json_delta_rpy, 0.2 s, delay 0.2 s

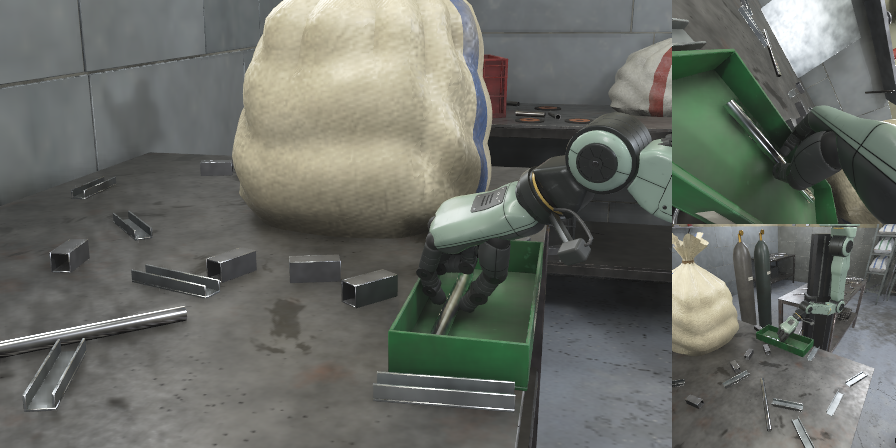R 263 -401 27, -17 -38 -91, 68 -71 17, 3, tips 20 45 148, 21 80 150, 8 54 76, -14 52 68. Camera 839 339 373, -47 -84 -26, -87 49 -1

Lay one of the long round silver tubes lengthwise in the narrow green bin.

{"arm": {"grip": 0.06}}
